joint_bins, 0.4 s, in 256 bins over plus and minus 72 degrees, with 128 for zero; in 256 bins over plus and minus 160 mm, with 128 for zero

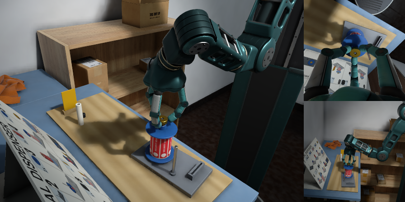R joints 15 13 103 -44 -112 -106, 407 -162 1008, 0 0 -100, 31 95 0, 27, tips 0 -19 151, 20 11 152, -21 12 153. Torso joints 842. Camera 827 84 1344, -72 -48 -51, -57 82 4

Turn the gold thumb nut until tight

129 129 137 129 130 110 81 128 116 129 135 131 128 122 132 128 128
